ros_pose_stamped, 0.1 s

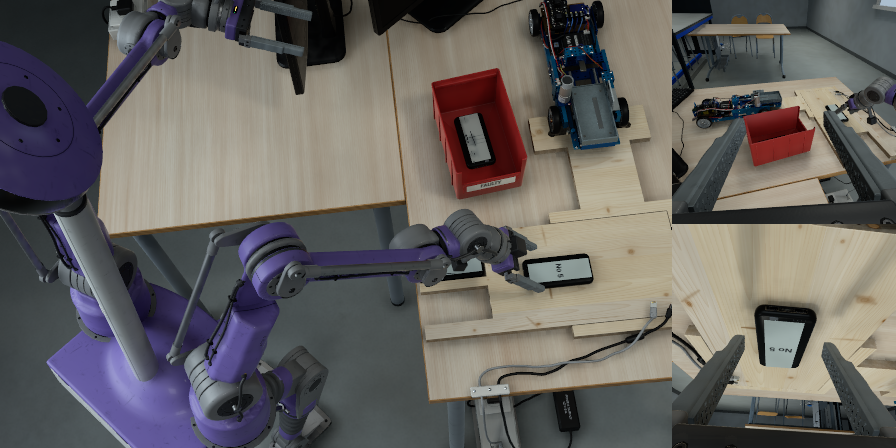R 505 -458 63, 41 -40 -82, 70 71 1, 80. L 494 93 408, 50 -82 -27, -83 -54 11, 80. Camera -141 -775 1719, 25 38 -89, 65 -75 -13
right_pose: {position: {x: 0.5052, y: -0.4577, z: 0.0627}, orientation: {x: 0.364, y: 0.882, z: -0.111, w: 0.277}}
right_gripper: {position: 0.0796}
left_pose: {position: {x: 0.4940, y: 0.0932, z: 0.4076}, orientation: {x: 0.714, y: -0.350, z: 0.511, w: 0.326}}
left_gripper: {position: 0.0800}

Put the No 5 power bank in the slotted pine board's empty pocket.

right_pose: {position: {x: 0.5115, y: -0.4648, z: 0.0487}, orientation: {x: 0.364, y: 0.882, z: -0.111, w: 0.277}}
left_pose: {position: {x: 0.4938, y: 0.0933, z: 0.4077}, orientation: {x: 0.714, y: -0.350, z: 0.511, w: 0.326}}
